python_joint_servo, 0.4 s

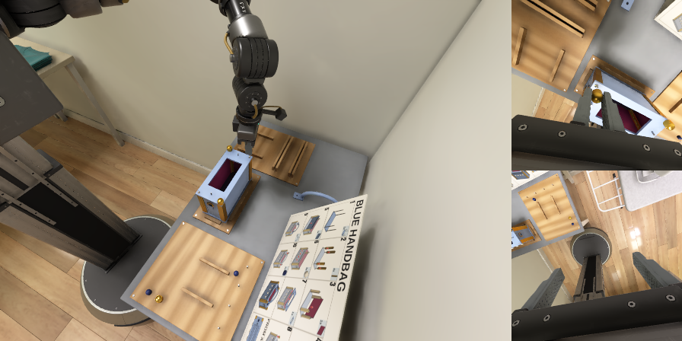R joints 136 27 -95 137 -68 40 -154, 336 -154 516, 0 0 -100, 0 -100 0, 110. L joints 88 65 -112 109 -68 -9 155, 417 453 183, 0 0 -100, 39 -92 0, 17. Torso joints 859. Camera 676 56 735, -29 50 -82, 85 53 2
right.servo_j([2.380, 0.470, -1.657, 2.385, -1.190, 0.691, -2.690])
right.gripper.move(0.110)
left.servo_j([1.533, 1.141, -1.952, 1.903, -1.180, -0.149, 2.712])
left.gripper.move(0.017)
torso.move(0.859)

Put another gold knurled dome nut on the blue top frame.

right.servo_j([2.381, 0.469, -1.657, 2.386, -1.190, 0.691, -2.689])
left.servo_j([1.461, 1.129, -1.945, 1.868, -1.120, -0.183, 2.853])
left.gripper.move(0.000)
